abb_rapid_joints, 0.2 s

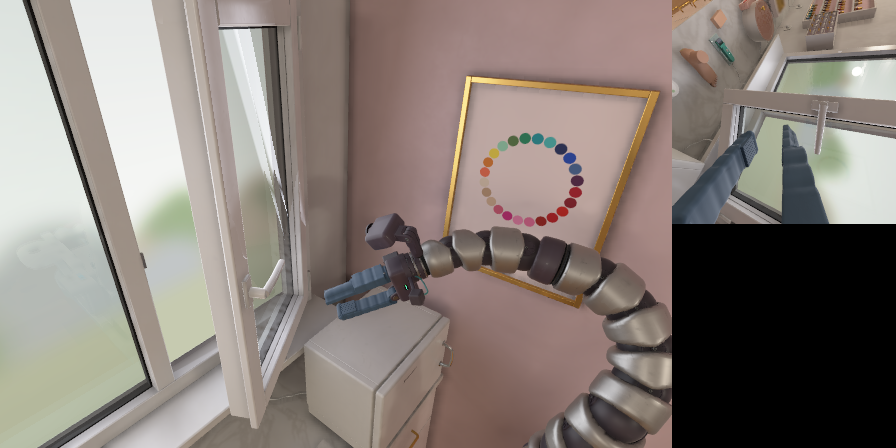R joints -4 -6 17 26 12 15 29, 498 131 1574, 67 62 -41, 16 42 90, 45. Torso joints 333. Camera 58 635 2105, 57 -68 -46, -76 -65 0
MoveAbsJ [-3.6,-6.1,16.7,25.8,12.2,14.6,29.5], vmax, fine, tool0;
g_MoveTo 45.3;
Set_torso [332.9];

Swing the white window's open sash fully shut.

MoveAbsJ [-2.8,-7.2,22.1,29.4,12.2,6.4,28.7], vmax, fine, tool0;
